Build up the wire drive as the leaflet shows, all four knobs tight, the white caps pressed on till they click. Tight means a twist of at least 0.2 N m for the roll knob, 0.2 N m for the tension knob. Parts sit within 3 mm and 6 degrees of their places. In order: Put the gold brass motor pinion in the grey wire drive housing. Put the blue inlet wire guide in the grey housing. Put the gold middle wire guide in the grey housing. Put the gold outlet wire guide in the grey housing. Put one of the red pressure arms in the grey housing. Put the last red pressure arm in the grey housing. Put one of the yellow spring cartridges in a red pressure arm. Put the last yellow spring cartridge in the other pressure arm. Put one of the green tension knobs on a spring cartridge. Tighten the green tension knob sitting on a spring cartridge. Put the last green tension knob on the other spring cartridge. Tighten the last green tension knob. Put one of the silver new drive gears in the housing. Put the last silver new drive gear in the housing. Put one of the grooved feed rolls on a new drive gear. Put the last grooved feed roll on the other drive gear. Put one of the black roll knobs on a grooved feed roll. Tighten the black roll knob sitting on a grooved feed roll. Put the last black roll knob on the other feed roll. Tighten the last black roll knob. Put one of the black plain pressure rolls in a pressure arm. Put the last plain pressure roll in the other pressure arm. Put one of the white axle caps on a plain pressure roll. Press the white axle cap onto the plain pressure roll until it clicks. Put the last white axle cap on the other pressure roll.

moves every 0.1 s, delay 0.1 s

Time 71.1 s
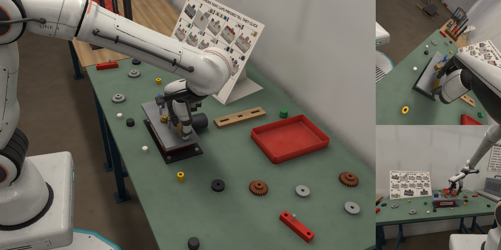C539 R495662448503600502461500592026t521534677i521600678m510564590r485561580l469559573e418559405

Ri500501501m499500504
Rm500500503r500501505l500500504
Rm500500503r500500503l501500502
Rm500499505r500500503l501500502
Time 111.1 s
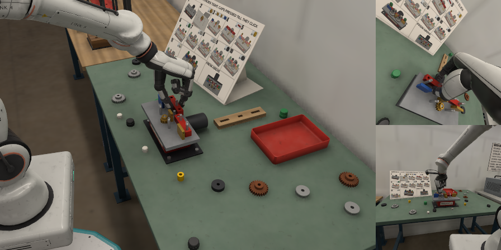C539 R493664480506599484593500536006t521546676i523584678m509563592r486559582l470559574e395555406

R501500496
R501500497
hold
hold
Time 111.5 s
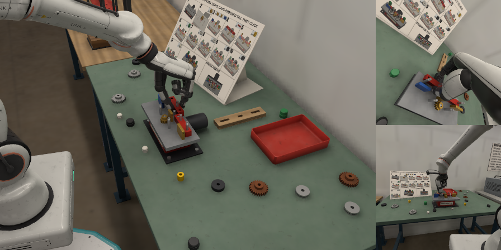C539 R494664479506599484593500536006t521546676i523584678m509563592r486560581l470559574e395554405

Rt501504499i500497499
Rt500501500i500499500
Rt500499500i500501500
Rt500499500i500501500
Rt500498500i500502500
Rt500497500i500503500
R500499499t500496500i499504500
Rt500498500i499505500m500500503r500499502l500499502
Rl500500504
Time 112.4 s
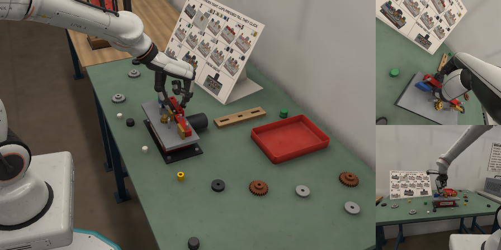C539 R494664479506599484593500536013t521542676i522588678m509563592r486560581l469559574e395554405

Rm500499510r500498509l500499505
Rl500499505
Rm500501506r500500505l500499503
Rm500500503r500500503l500500502
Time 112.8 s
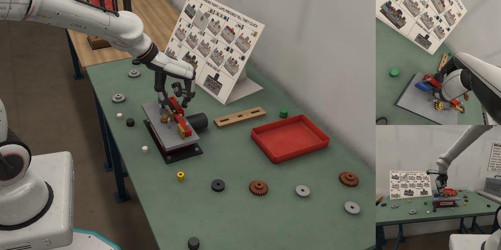C539 R494664479506599484593500536014t521541676i522591678m509562601r486557590l469557580e395554405

Rm500500503r500500503l501500502
hold
Rm499500502r500500502l501499502
hold
R499499500499499499500l500499501
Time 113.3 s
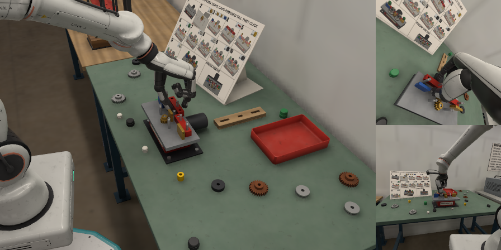C539 R494664479506599484593500536014t521541676i522591678m509562604r486557593l470557583e395554405

R498499501497499499500l500499501
R498499502496500498500
R499499502497500498500
R498498502497499499500
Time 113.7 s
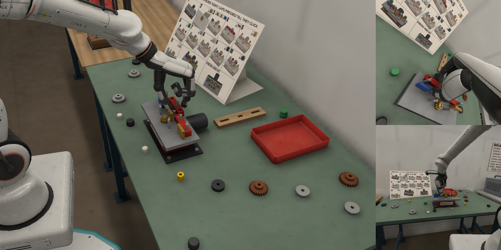C539 R493664480508598480593500537014t521541676i522591678m508562605r486557594l469555584e396555406

R498499500497499499500
R499499500
R499500500499500500500
hold
